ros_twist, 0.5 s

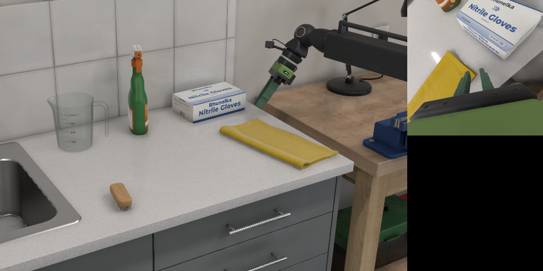R 845 -363 968, 48 30 -83, 28 -94 -17, 26. Camera 572 1633 1777, 20 -89 -42, -97 -23 2

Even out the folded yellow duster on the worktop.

twist: {linear: {x: -0.104, y: 0.031, z: 0.111}, angular: {x: 0.29, y: -0.51, z: -0.01}}
gripper: {position: 0.090}
